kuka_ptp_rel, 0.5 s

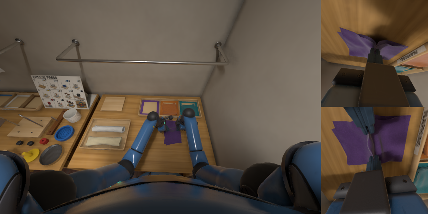R joints -4 5 99 9 -104 -85, 464 -154 44, 0 16 -99, 100 3 0, 3. L joints -26 10 90 -157 86 -62, 462 -66 46, 2 -45 -89, 100 3 1, 3. Torso joints 715. Base. Camera 104 -2 832, 59 -2 -80, -3 -100 0

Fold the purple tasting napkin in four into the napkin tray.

R: PTP_REL {A1 0.01, A2 0.38, A3 2.38, A4 0.12, A5 -2.72, A6 0.47}
R: GRIP(1.0)
L: PTP_REL {A1 0.07, A2 0.33, A3 2.35, A4 -0.02, A5 2.49, A6 1.00}
L: GRIP(4.0)
